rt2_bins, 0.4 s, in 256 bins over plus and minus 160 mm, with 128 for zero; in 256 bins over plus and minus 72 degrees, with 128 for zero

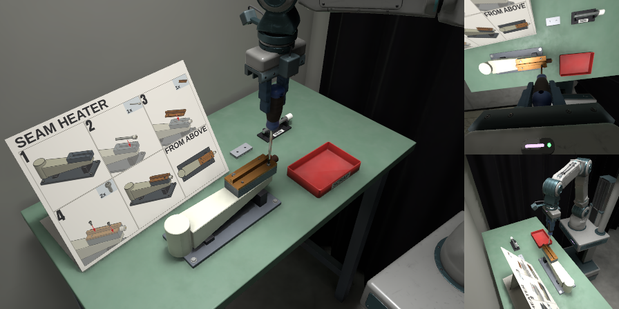R 452 260 276, 0 0 -100, 8 -100 0, 31. Camera -62 712 730, 62 -43 -66, -57 -82 -1

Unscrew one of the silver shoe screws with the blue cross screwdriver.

0 129 128 128 128 128 37 205
